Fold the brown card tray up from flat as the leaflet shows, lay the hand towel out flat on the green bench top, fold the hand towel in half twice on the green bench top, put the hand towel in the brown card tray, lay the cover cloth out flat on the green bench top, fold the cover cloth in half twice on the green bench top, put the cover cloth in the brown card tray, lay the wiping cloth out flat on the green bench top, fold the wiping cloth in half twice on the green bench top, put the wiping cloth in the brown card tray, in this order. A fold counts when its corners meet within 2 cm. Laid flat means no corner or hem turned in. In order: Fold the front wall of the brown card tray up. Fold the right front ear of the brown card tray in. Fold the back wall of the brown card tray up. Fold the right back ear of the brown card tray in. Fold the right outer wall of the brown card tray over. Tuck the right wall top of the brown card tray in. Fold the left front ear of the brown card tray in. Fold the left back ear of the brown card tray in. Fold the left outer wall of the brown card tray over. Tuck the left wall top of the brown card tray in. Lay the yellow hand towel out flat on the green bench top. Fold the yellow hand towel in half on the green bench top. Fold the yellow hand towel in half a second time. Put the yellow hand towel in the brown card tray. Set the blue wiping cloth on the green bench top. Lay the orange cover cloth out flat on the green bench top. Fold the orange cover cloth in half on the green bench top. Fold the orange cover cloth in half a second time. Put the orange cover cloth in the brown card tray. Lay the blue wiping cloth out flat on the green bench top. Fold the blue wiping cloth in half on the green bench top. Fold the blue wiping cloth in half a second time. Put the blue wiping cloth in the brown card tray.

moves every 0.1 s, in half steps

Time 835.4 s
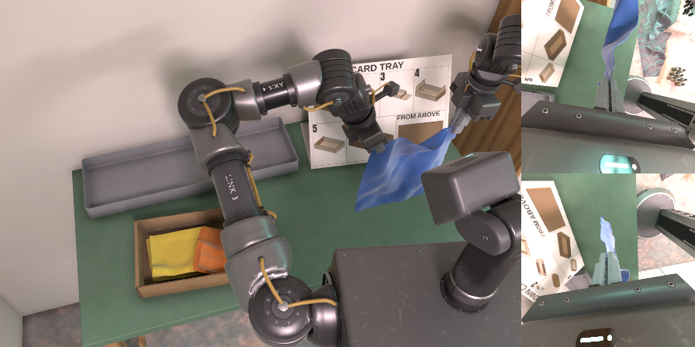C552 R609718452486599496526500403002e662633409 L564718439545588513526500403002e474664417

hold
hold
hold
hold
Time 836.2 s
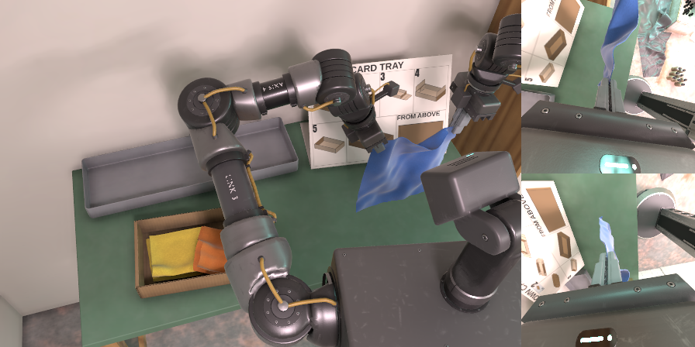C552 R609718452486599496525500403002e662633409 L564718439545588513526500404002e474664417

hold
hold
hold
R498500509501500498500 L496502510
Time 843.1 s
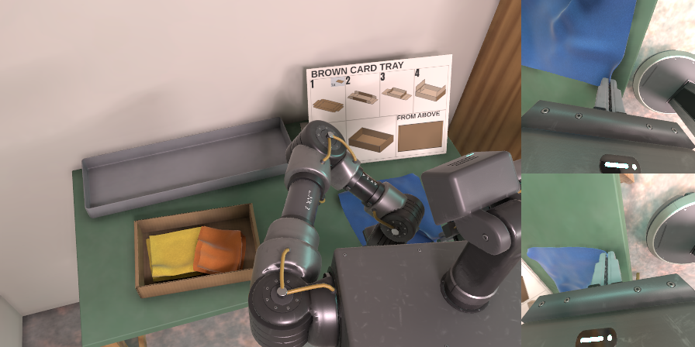C552 R617795425485595528523531408002e679696421 L569795412505594533527531409002e525699423

R506500502 L497500497
R510500501 L495500496
R513500501 L495500496
R513498501 L494500495
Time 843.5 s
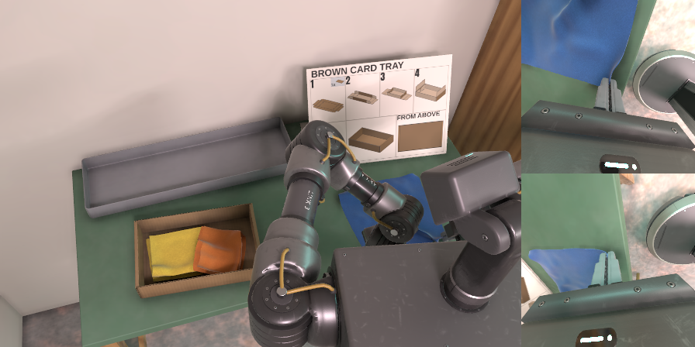C552 R618795426485595528523531408002e681696420 L568795412506594533527531409002e525699423

R513498501 L493500496
R510498501 L494500498
R506500500 L496500499
hold
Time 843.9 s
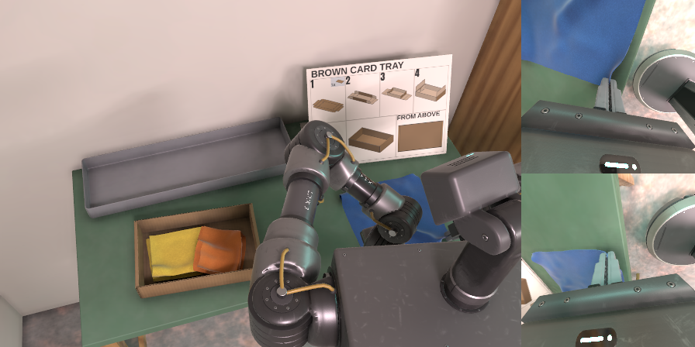C552 R621795426485595528523531408002e684696419 L567795411506594533527531409002e524700423

hold
R500500500
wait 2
R500500500500500500522 L500498500502500501522
R500498500
L500498500
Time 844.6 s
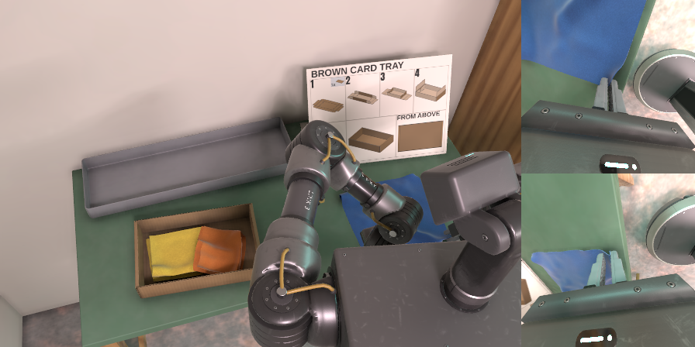C552 R621795426485595528523531408018e684696418 L567795411505594534527531409012e525699423

R501496498500500500507 L498496499500500500513
R501490496 L501488496e507480501
R502482491498500499500 L501480493497500500500e513464501
R502474491497500497500 L501472490
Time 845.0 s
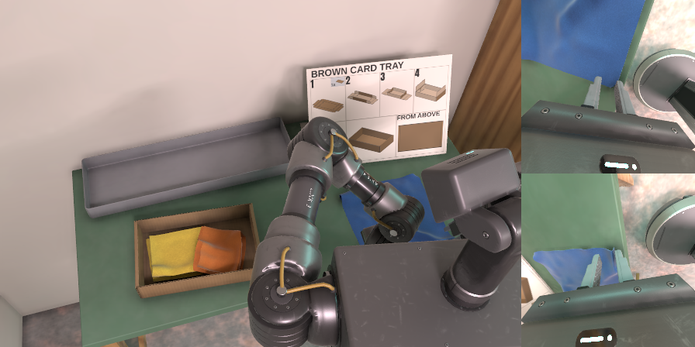C552 R621793425486595528523531408025e684694418 L567793411505594534527531409025e526696423

R504470493497500497503 L501470490496500502504
R500464500497500497500 L500464494494500500500e502454501
R499464502494500495500 L497462500492500501500e496440502
R495460515492500493500 L494458510489500501500
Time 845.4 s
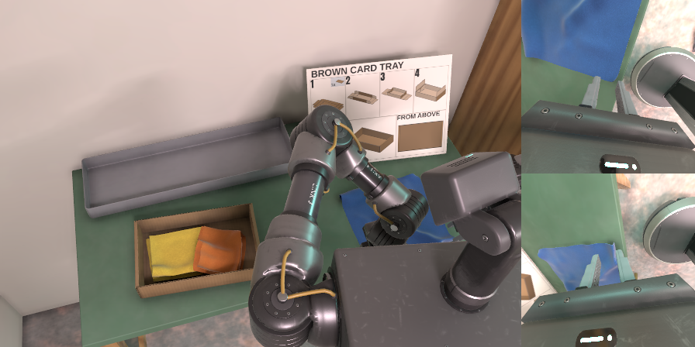C552 R622786424488596525524527407028e682687420 L567786409505595530527528408029e527687423

R491458529490500494504 L492454525487500502504
R488460545485500493500 L486458541483500501500
R484462558484500491500 L482462554483500501500
R483476559484500491500 L480476560482500500500
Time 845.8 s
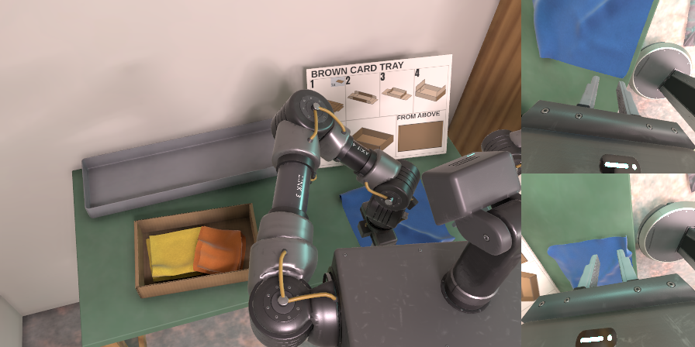C552 R620778433493598516525518405032e677678422 L565777417503598520527518405033e515678425

R484490558485500493500e456480517 L482490561483500501500
R487496555488500495500 L483498556486500501500
R485496553490500496500 L484502552487500499500
R488496548491500495500 L484502549490500499500
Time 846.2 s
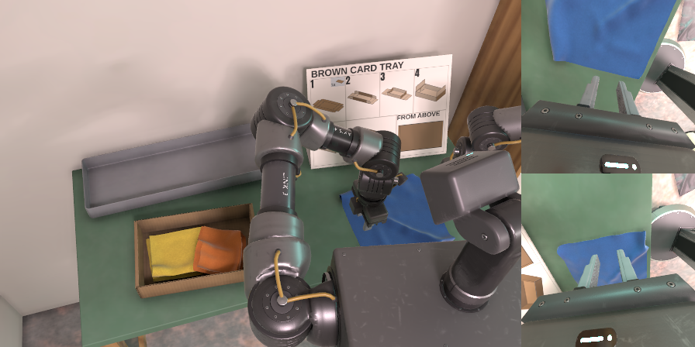C552 R617777444497600507526508404032e669675425 L561776428503600509526508404033e506678425

R489498543493500496500 L483502547492500501500
R490498539494500498500 L484500539493500499500
R491500535494500498500 L488500535493500499500
R491500529494500498500 L492500527
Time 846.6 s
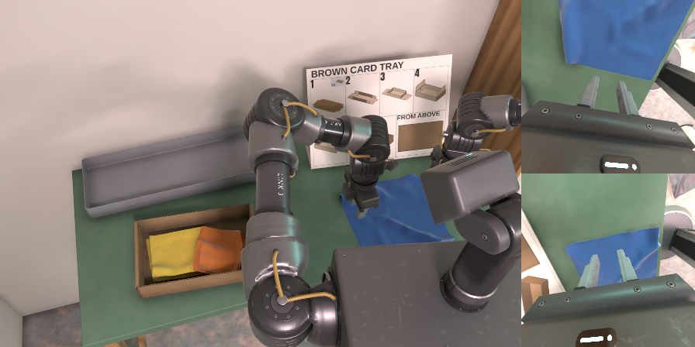C552 R614776452499600502526502403032e662675428 L558776437503600503526502404033e503678425

R495500524 L493500526497500500500
R495500515 L495500515
hold
hold
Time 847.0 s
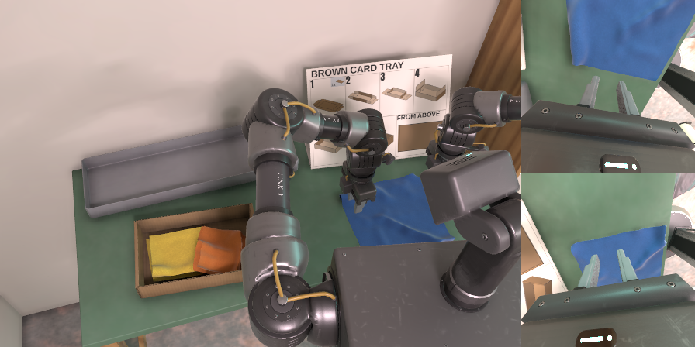C552 R613776456500600500526500403032e659676429 L557777440503600502526501404033e503679425

hold
hold
R504500490 L505500488e506492500
R505502476 L510500477
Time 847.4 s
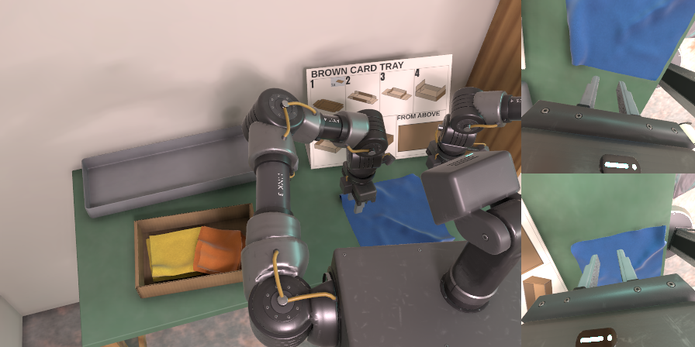C552 R613776455500600500526500403032e660676428 L557777440503600502526501404033e503678425

R510504461 L516504463500500503500
R511508451 L520508456
R512512444502500501500e523502491 L522514447502500504500
R513518437503500500504 L521518442502500504504
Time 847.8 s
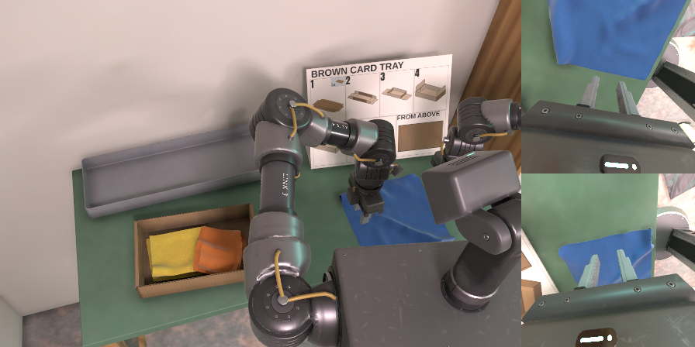C552 R616778446499600501526501403032e664676427 L561778431502600502526502404033e507679425

R512524434 L523524437
R517530432 L521528439500500503500
R517534438500500500497 L520534440499500502497
R515536447 L516536448
